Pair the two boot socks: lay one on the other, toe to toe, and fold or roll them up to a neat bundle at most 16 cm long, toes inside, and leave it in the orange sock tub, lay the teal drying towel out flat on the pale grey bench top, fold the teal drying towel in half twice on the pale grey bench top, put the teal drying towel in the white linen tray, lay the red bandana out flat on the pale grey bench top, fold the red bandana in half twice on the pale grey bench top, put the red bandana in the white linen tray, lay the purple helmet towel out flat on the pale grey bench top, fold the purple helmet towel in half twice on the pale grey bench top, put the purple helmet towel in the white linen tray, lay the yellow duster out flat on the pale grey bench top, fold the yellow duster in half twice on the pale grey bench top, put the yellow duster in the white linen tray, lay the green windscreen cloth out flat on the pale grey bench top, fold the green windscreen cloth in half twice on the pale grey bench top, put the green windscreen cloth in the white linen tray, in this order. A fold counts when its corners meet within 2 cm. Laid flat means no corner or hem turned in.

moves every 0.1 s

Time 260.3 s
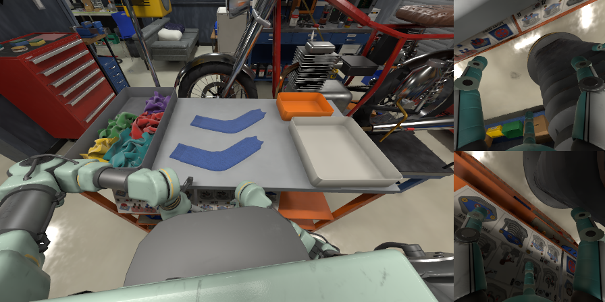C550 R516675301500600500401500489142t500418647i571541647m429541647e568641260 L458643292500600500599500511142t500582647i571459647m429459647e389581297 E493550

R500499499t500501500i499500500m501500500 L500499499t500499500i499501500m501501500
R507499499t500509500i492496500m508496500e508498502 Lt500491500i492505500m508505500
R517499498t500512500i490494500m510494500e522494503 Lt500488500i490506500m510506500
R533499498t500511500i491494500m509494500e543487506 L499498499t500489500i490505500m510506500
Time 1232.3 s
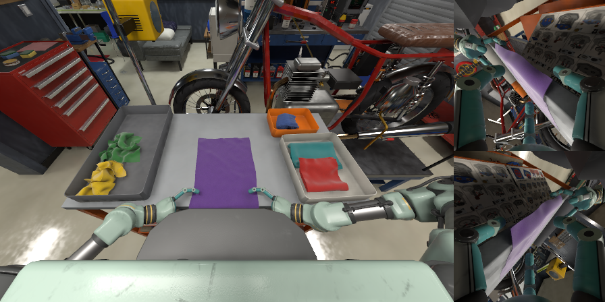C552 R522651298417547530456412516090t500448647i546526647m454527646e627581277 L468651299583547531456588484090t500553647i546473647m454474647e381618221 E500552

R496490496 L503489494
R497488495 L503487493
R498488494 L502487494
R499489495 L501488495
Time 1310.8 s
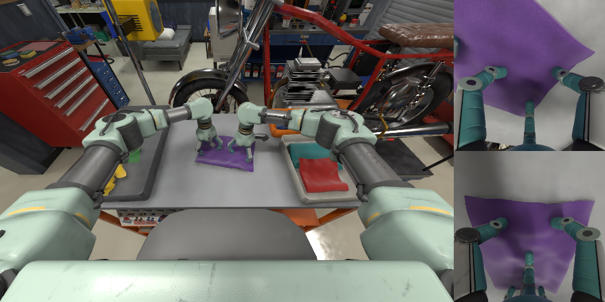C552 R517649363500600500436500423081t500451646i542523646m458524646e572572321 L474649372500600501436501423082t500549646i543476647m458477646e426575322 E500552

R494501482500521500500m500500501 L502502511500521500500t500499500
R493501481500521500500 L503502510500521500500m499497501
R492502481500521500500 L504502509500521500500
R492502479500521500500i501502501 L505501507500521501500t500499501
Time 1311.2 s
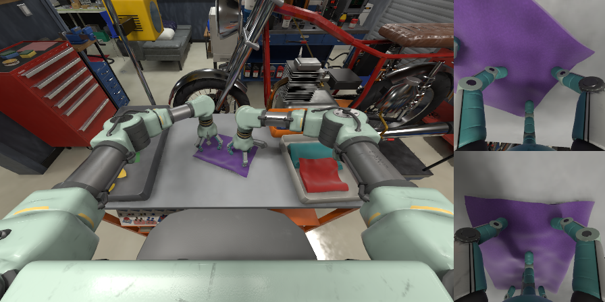C552 R515649357499600500420500440081t500451646i542524647m458524647e573571321 L476649376500600501420501440081t500549646i542476646m458476646e430576322 E500552

R491501479500521500500m500501500 L507501505500521500500
R491501477500521500500 L508501503500521500500
R490501477500521500500 L509502501499521500500m500498500
R489501476500520500500i501502500 L509502499499521500500
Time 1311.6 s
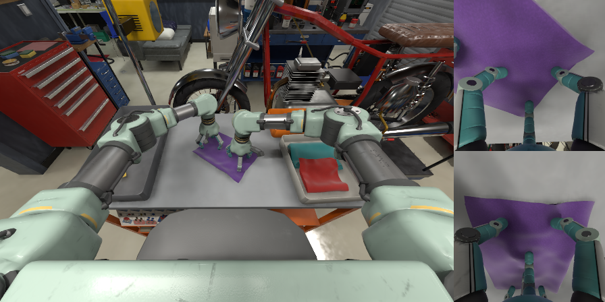C552 R513649351499600500410499457081t500451646i541524647m457524647e573569322 L478649378500600501410500457082t500549647i542475647m457475647e435576323 E500552

R489501476500520500500i502503500 L510502498500521500500
R488501475500521499500 L510503496500521500500t500499499
R487501474500521499500 L511503494500521500500
R487500473500521499500 L512503492500521500500i501500500
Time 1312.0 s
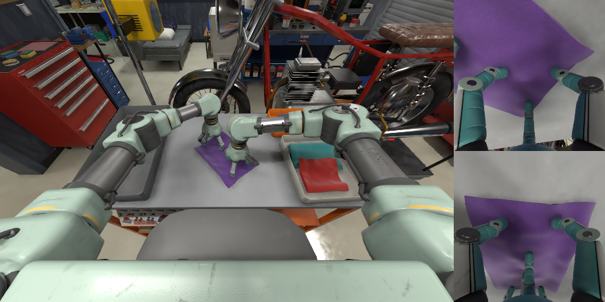C552 R509649344499600500402499479082t500451646i542525647m457524647e572568322 L481649378500600501402500479081t500549647i541476646m457475647e437577323 E500552

R487500473500521500500 L512503489499521500500m500500501
R487500472500521500500i502501500m501501499 L513503487499521500500
R486500472500521500500 L514503484499521500500
R485500471500521500500i502500500 L514503481500521500500i502500501m502500500
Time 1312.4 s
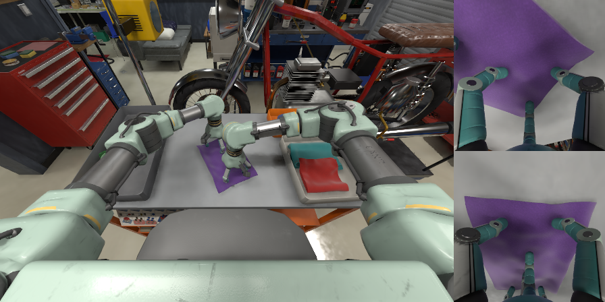C552 R504649335499600500400499505082t500451646i542525646m458525646e569566323 L486649375501600501400501504082t500548646i541476646m456476647e438578322 E500552

R485500470500521500500i501500501m500499500 L514503479499521501500
R484500469500520500500 L514503477499521501500t500500501i502500501
R484499469500519500500i501500501 L515502476499520501500i503499501
R485500469500519500500 L515502474500520500500m502499500e500503499
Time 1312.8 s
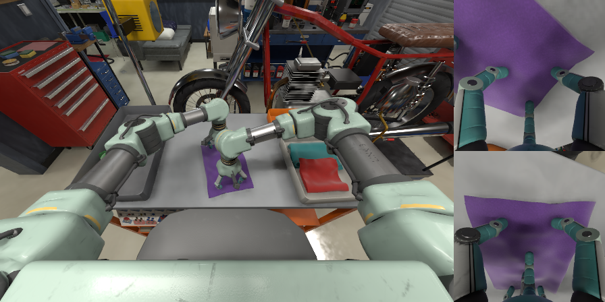C552 R500649327499600501403499524082t500451646i542525647m458524646e564565324 L490649370501600501403500524081t500549647i541477647m457476646e437579322 E500552

R486500470500518500500 L514502472500519500500e498503499
R488500469500515499500 L511502470500515500500
R491499469500511499500 L508503468500511500500t500500499
R494499468500507499500 L504502467499507500500i502498500
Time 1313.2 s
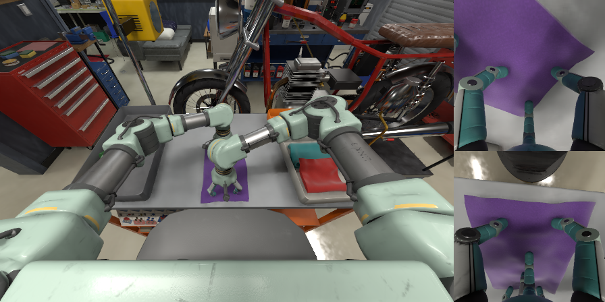C552 R495649316499600501410499543081t500451646i542525647m458524646e559564325 L495649360501600501410500544081t500549647i542477647m459475646e435579322 E500552

R497500468500505500500 L501502467
R499500472 L499502472500503501500
R500500479i501499499 L498502477i502498500
R501500487 L498502485500501501500t500499500m500501500
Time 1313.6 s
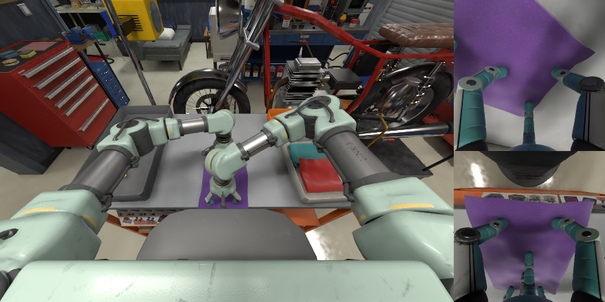C552 R494649308499600501412499547082t500451646i542525647m458524646e556564325 L495649352501600501412500547082t500549646i543476647m459475646e432580321 E500552

Lm500501501
Lm500501501
R500500498
Lt500500501
Li501500501
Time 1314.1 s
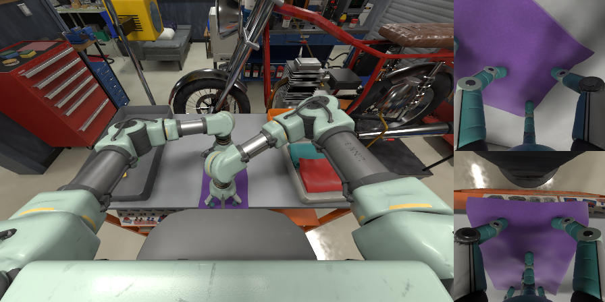C552 R494649306499600500412499547082t500451646i543524646m458524646e556564325 L495649350501600501412500547082t500548646i543475646m458476647e430580321 E500552

R500497499t500496501i504502501m496502501 L499499497t500504501i504498501m497498501
R500489499t500495500i505502501m496503501 L499491497t500505500i505498500m496498500
R501480499500500501500t500495500i505502501m496503501 L498482496499499500500t500505500m496497500
R503473499500500505500t500498500i501501500m499501500 L496472496499496496500i502499500
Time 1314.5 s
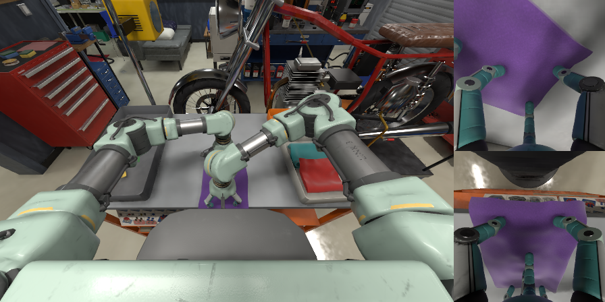C552 R494647305499600500412499547090t500447647i547526647m454526647e556562325 L495647349500600500412500547090t500553647i547473647m455474647e430578321 E500552

R507472499500499509500 L490468493498492493500t500500499i499500500m499499500
R513476498500499513500t500501500 L479471486497488489500t500499500i498501500
R519481498500498515500i499500500 L470476478496485487500t500499500m501501500
R524486498500498516500 L463482472496485487500
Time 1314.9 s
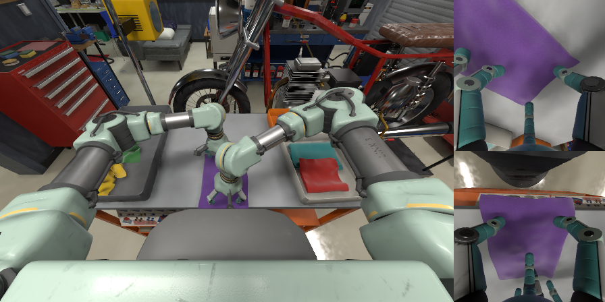C552 R497639305487599500412489546090t500447647i546526647m454527647e568559324 L490638346511599498408510537090t500553647i546474647m454473647e418574320 E500552

R526490497500498515500 L460486469496486488500
R527492496500498514500 L459488467496487489500
R527493496500499514500 L459489465496487489500
R527494496499499514500 L460490464497487489500
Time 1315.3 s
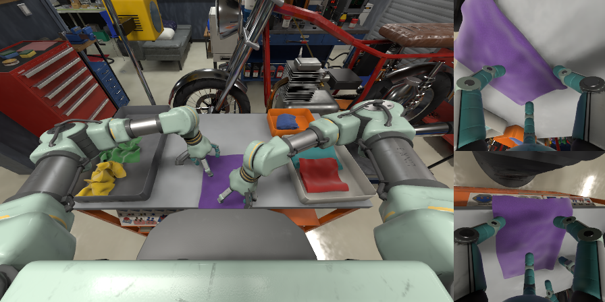C552 R505636305471596500414474544090t500447647i546526647m454527647e588564317 L477634336524597497405524522089t500553647i546474647m455474647e397575311 E500552

R528495497499499514500 L461492464497487489500
R528497496499498515500 L464494462496486488500
R529498495501497517500 L468496460496486486500
R528499493505496518500 L475499458497487483500
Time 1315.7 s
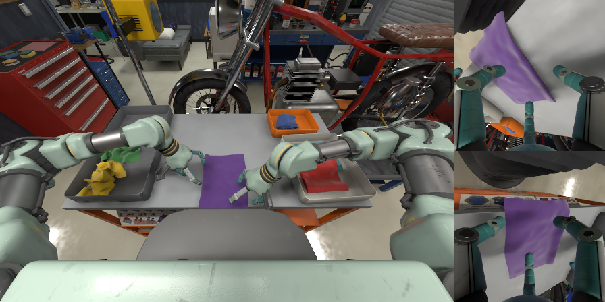C552 R514635304455590498419460543090t500447647i546526647m454527647e608568305 L465632324538593498407538506089t500553647i546474647m455474647e379576296 E500552

R528499490509494518500 L482501457499490481500
R526499486512493518500 L488502456501492479500
R526500484514493518500 L492502455502493478500
R524501482514492518500 L494503455502494477500
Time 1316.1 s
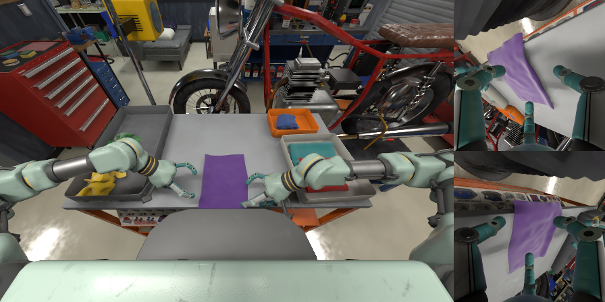C552 R522635301438579504426440532090t500447647i546526647m454527647e625572286 L460633311557582503418557496089t500553647i546474647m455474647e365578275 E500552

R523501481515492518500 L496503456502494477500
R519501482515492518500 L497504460502494477500
R515503485514495517500 L499508467503493478500
R509511489512501516500 L500516475503490480500
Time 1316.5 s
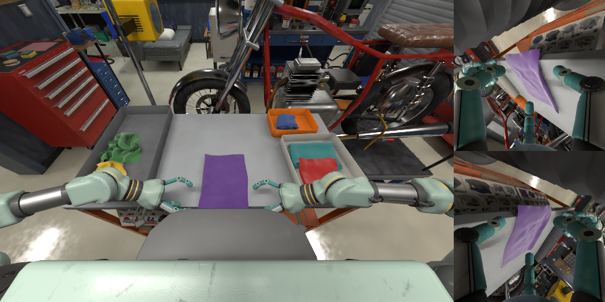C552 R528635296423564510438423515090t500447647i546526647m454527647e634572269 L460634298576565509436576493089t500553647i546474647m455474647e357576257 E500552

R504520492509506514500 L501525482503487483500
R500528494506510511500 L503531489503486488500
R497531496504511509500 L505534493503487491500
R494530498502511507500 L508531497503488493500
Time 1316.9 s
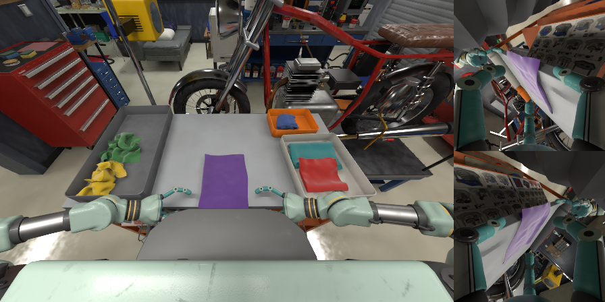C552 R529641294417552520449415512090t500447647i546526647m454527647e635580259 L460641294582553521449585488089t500553647i546474647m455474647e357580250 E500552

R491526500502510505500 L511526501502491495500
R491519501501508503500 L511518503501493496500
R494511501 L508510503
hold
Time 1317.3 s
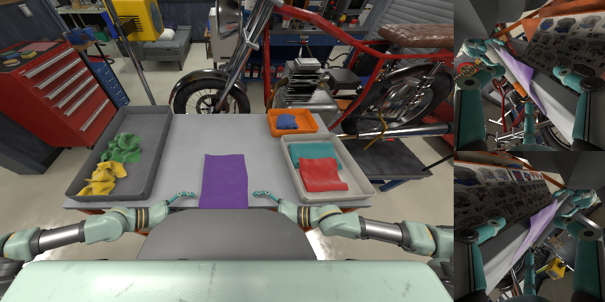C552 R526650295417547529456412516090t500447647i546526647m454527647e632592252 L464650295583547531456588485089t500553647i546474647m455474647e360590247 E500552

hold
hold
hold
R496499500 L504500500
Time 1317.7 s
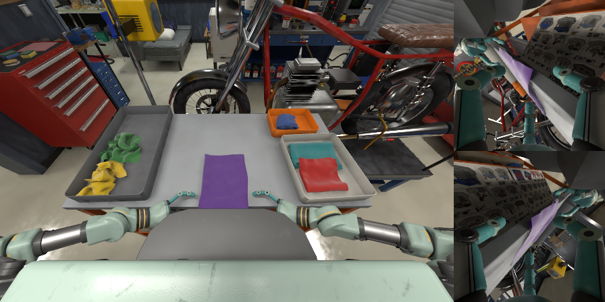C552 R525650295417547530456412516090t500447647i546526647m454527647e632593251 L464650295583547531456588484089t500553647i546474647m455474647e361590247 E500552

R491500501 L509501501
R483501503e491515509 L515502503
R478501505e487519510 L519502505
R475501506e485522511 L522501506
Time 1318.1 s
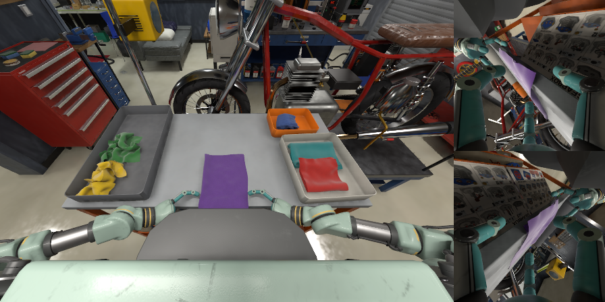C552 R520651297417547530456412516090t500447647i546526647m454527647e629596253 L469651297583547531456589484089t500553647i546474647m455474647e363596245 E500552

R476501506e484523508 L523500507
R480501504e486520506 L521499506
R485501502e489515504 L516499504
R491499501e493509503 L510498502
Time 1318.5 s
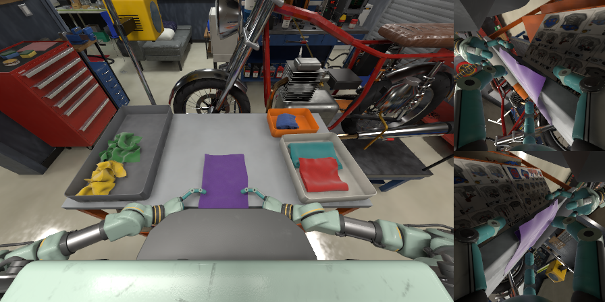C552 R514651298417547530456412516090t500447647i546526647m454527647e625603255 L475651299583547531456588484089t500553647i546474647m455474647e368604244 E500552

Re497504502
hold
hold
hold
R498497499 L502498498
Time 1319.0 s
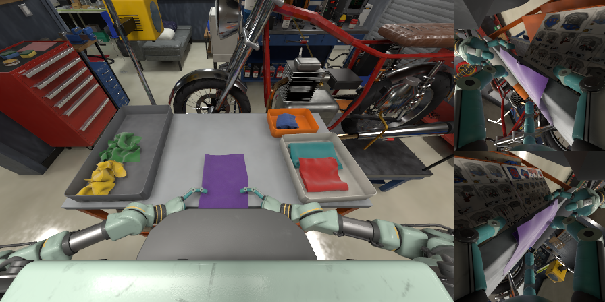C552 R513651298417547530456412516090t500447647i546526647m454527647e624604255 L476651299583547531456588484089t500553647i546474647m455474647e369606244 E500552

R496496498 L503495497
R495493497 L504492496
R495491496 L504489495
R496488495 L504488495
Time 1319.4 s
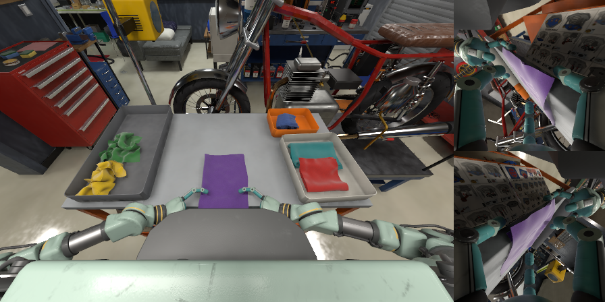C552 R512649298417547530456412516090t500447647i546526647m454527647e624605255 L477648298583547531456588484089t500553647i546474647m455474647e370606243 E500552

R496487496 L503487495
R497488496 L502489496
R499491498 L502491497
hold
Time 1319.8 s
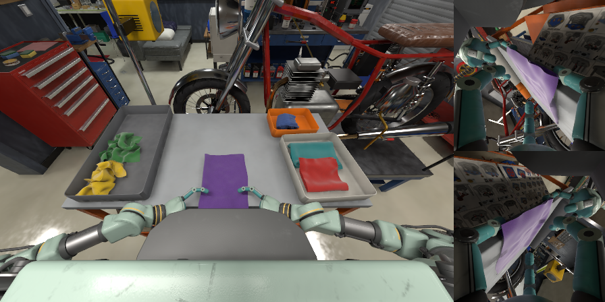C552 R511646297417547530456412516090t500447647i546526647m454527647e624605255 L478645297583547531456588484089t500553647i546474647m455474647e370606243 E500552

hold
L500498499
R500499499
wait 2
R501501498t500508500i493496500m507496500 L498501499t500492500i493504500m507504500
R503503498t500512500i490494500m510494500 L497503498t500488500i490506500m510506500
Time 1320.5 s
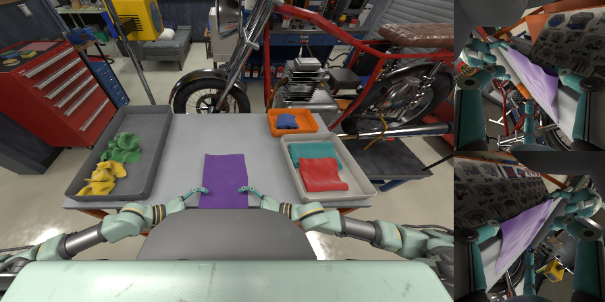C552 R511646297417547530456412516087t500449647i545526647m455526647e624605255 L478645297583547531456588484087t500551647i545474647m456475647e370606242 E500552

R504505497t500512500i490494500m510494500 L495505498t500488500i490506500m510506500
R505505497t500512500i489494500m510494500 L495505497t500488500i489506500m511506500
R504505497t500511500i489494500m511494500 L495505497t500489500i489506500m511506500
R504504497t500504499i495497499m505497499 L496505497t500496499i495503499m506503499
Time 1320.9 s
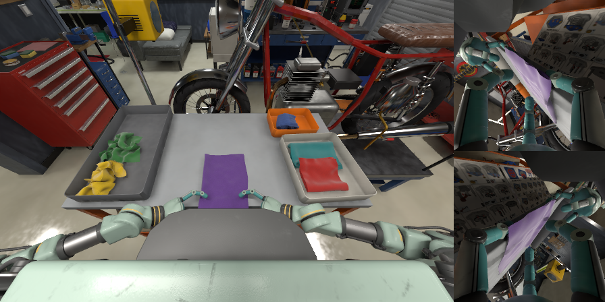C552 R512648296417547530456412516057t500465647i532518647m468519647e624604254 L476647297583547531456588484056t500535647i532482647m469482647e369605242 E500552

Rt500503500i497498500m503498500 L497504498t500497500i498501500
Rt500503499i496498499m504498499 Lt500496499i496502499m504502499
R501500499t500509498i489494497m511494497 Lt500490498i489506497m511506497
Rt500502499i497498499m503498499 Lt500498499i497502499m503502499
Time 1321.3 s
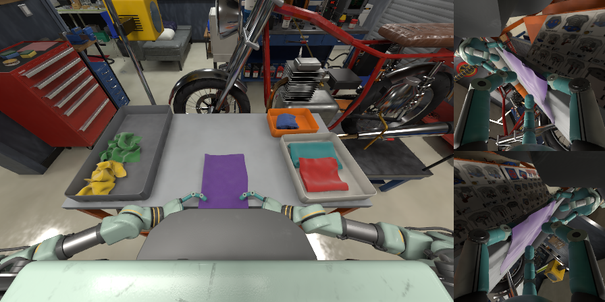C552 R513648296417547530456412516044t500470646i526515646m474515646e625604253 L475648296583547531456588484043t500529646i526485646m475485646e368604242 E500552

Rt500506498i492495497m508495497 Lt500502501i501500501m499499501
Rt500497502i504502502m496502502
Lt500502501
Rt500496502
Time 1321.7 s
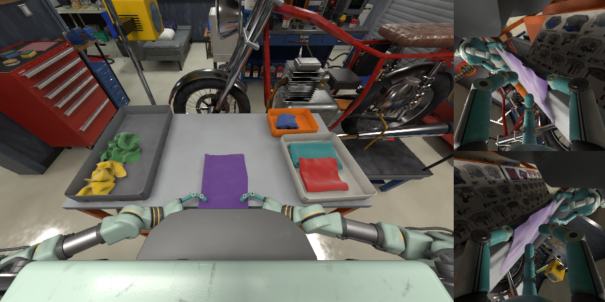C552 R513649296417547530456412516041t500471646i524514646m476514646e625604253 L475648296583547531456588484045t500531647i526485647m474485647e368604242 E500552

R501499499t500506500i497498500m505497500 L499499499t500492500i493503500m506504500
R503501498t500511500i491495500m509495500 L497501498t500497499i498501499m502502499
R504502498t500504499i495497499m505497499 L495502498t500494498i492504497m508505497
R504502498t500502500i499499500m501499500 Lt500495500i496503500m504503500
